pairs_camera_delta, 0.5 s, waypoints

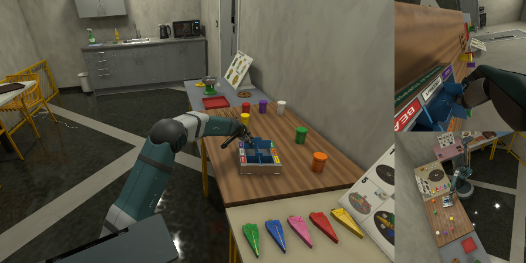R 258 52 1086, 68 61 42, -2 -56 83, 0, tips 16 38 123, 21 52 126, 5 52 125. Base. Camera 691, -6 -86 -50

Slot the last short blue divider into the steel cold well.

position x=+0 y=+3 z=+2 rotation rx=+0.1 ry=-0.2 rz=+0.0 thumb thumb_x=+3 thumb_y=+8 thumb_z=-3 index index_x=+0 index_y=-5 index_z=-3 middle middle_x=+0 middle_y=-3 middle_z=-1 | base forward=+0 left=+0 turn_left=+0.0
